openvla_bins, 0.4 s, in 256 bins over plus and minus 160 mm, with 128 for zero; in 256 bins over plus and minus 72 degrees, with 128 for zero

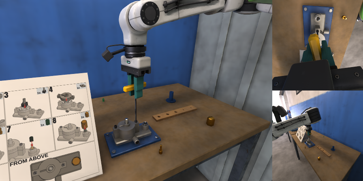R -1 8 455, 2 93 36, 61 28 -74, 20. Base. Camera 364, -2 -93 -37

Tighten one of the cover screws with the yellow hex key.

128 124 127 128 128 128 0 128 128 128
